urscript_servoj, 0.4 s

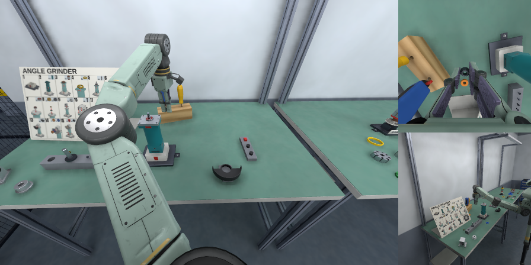R joints -52 109 80 55 80 108 86, 803 244 156, 0 0 -100, -100 4 0, 18. Torso joints 621. Base. Head 9 39. Camera 240 13 482, 77 11 -63, 15 -99 0
servoj([-0.9093, 1.8980, 1.3955, 0.9613, 1.3918, 1.8921, 1.5045])
rq_move(217)
set_torso([0.621])
set_base([0.000, 0.000, 0.0000])
set_head([0.1486, 0.6792])

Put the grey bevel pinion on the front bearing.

servoj([-0.9084, 1.8983, 1.3961, 0.9597, 1.3918, 1.8933, 1.5052])
rq_move(255)
set_base([-0.064, 0.039, -0.0002])
